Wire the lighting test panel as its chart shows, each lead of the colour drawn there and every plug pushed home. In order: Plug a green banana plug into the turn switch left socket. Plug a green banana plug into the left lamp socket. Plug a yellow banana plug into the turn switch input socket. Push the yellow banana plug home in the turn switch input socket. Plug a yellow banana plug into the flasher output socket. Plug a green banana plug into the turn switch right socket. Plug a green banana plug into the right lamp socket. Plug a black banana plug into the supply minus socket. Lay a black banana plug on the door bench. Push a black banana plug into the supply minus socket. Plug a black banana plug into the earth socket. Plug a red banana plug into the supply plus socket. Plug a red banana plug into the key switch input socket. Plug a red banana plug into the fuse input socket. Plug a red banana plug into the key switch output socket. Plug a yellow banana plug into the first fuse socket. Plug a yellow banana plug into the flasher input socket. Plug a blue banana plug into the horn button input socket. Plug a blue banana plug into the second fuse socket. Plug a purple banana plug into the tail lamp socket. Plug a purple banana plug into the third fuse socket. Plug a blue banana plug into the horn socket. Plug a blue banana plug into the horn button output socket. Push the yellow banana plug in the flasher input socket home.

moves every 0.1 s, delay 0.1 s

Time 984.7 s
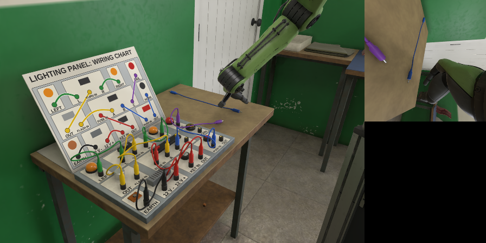C528 R555612501569564535457496590011t516529624i515565625m506544574r490540566e588527473

B500500554
B500500543
R501500500 B500500531
B500500517
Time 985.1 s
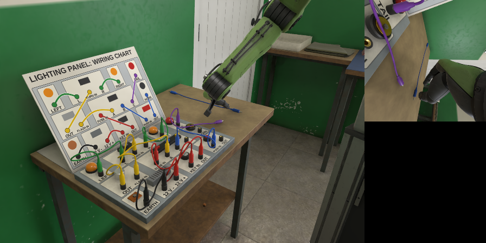C528 R536612489562564546443496582011t516529624i515565625m506544574r490540566e573527466

R501500501
R502500501
R501500501
hold
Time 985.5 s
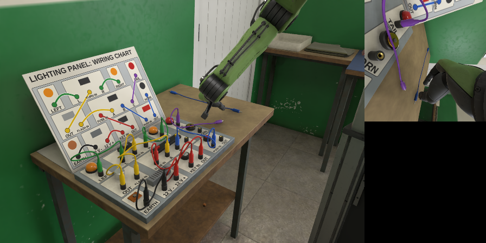C528 R534612487561564548440496580011t516529624i515565625m506544574r490540566e570527465

hold
R500502499499500501500
R500506499498500502500
R501512500496500503500
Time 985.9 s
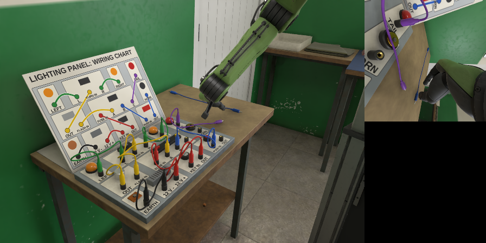C528 R534613487560564547441496580011t516529624i515565625m506544574r490540566e571527465

R500517499495500504500
R500519499494501505500
R499518498494501505500
R500516499495500505500
